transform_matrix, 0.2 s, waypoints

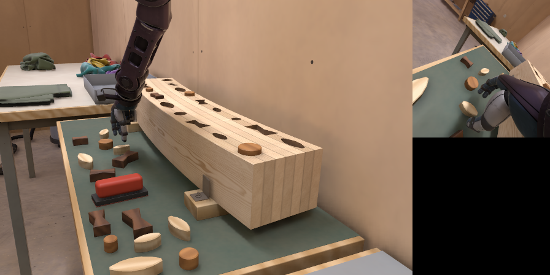R 383 -90 816, 0 0 -100, 34 94 0, 50, tips 12 8 104, 20 70 105, 5 70 105, -8 34 55, -18 33 50. Base. Camera -178 -921 1126, 70 64 -31, 68 -73 1
matrix: -0.939 0.345 0.001 0.383 0.345 0.939 -0.003 -0.090 -0.002 -0.003 -1.000 0.816; gripper: 0.050; thumb: 0.012 0.008 0.104; index: 0.020 0.070 0.105; middle: 0.005 0.070 0.105; ring: -0.008 0.034 0.055; little: -0.018 0.033 0.050
base: 0.000 0.000 0.000

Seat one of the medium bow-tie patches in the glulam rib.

matrix: -0.948 0.317 0.000 0.382 0.317 0.948 -0.003 -0.089 -0.001 -0.003 -1.000 0.804; little: -0.017 0.033 0.050
